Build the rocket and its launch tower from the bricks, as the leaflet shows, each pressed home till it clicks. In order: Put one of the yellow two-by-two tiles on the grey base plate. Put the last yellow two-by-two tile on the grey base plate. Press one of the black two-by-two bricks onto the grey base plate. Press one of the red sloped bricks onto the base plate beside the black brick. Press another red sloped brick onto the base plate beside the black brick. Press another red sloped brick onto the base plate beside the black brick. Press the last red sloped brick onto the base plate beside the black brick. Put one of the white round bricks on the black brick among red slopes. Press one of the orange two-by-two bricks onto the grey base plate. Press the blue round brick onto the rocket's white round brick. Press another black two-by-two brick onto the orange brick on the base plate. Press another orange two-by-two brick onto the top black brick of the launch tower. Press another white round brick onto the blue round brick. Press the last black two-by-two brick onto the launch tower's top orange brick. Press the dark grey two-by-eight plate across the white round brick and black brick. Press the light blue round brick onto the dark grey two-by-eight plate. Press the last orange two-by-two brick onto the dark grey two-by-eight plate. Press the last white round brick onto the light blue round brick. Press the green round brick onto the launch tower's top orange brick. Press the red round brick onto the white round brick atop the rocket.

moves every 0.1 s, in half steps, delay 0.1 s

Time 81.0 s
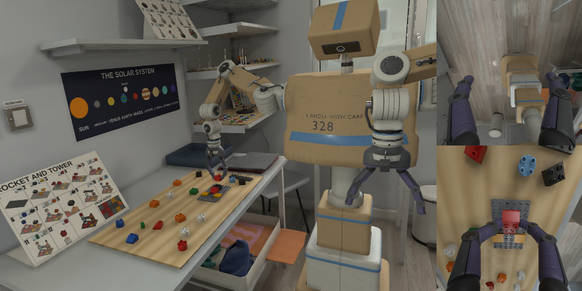C515 R490626576502600497589497454026t500482647i500524648e514511597 L591585408495600501413496549126t500575646i500426647e640502408

R506514505
R502504503
hold
hold
hold
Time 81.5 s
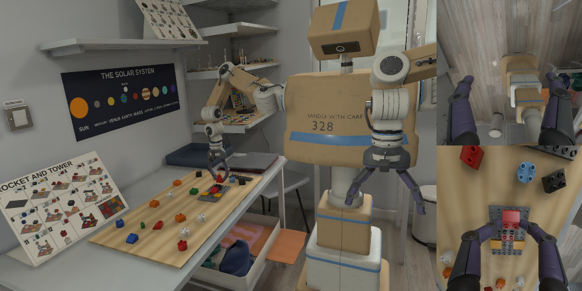C515 R491629577502600497589497454026t500482647i500524648e514512598 L590585408495600501413496549126t500575646i500426647e640502408

hold
R502496499
R502498499
R502498499
Ri500476491
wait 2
R501498504502502499500t500519492i500469487
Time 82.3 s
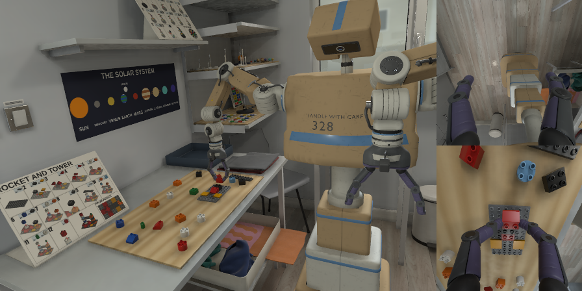C515 R491629577503600497589496454026t500482647i500524648e514512598 L590585408496600501413496549126t500575646i500426647e640502408

R501502507t500521491i500467485
R501510507
R502518503
R502518499501502502500
R500512497
